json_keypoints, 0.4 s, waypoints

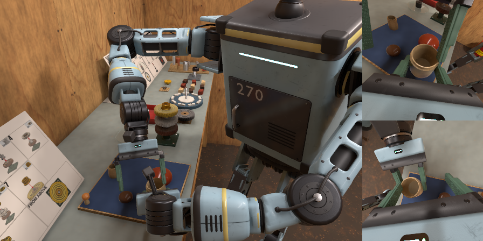R 452 -142 118, 29 53 -80, 86 -52 -4, 110. L 419 -123 71, -46 -70 -54, -84 55 1, 59. Base. Camera 755 336 638, -60 -63 -49, -73 68 1
{"right": {"points": [417.3, -205.6, 213.7, 396.1, -108.4, 120.4, 507.3, -175.4, 115.7]}, "left": {"points": [475.1, -38.3, 135.6, 386.4, -101.2, 71.4, 452.4, -144.1, 70.6]}, "base": [0.0, 0.0, 0.000]}

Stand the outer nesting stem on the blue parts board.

{"right": {"points": [435.3, -181.5, 242.4, 395.4, -103.7, 137.6, 506.5, -170.3, 126.5]}, "left": {"points": [471.0, -37.6, 123.6, 389.1, -103.0, 56.4, 444.9, -139.0, 56.4]}}
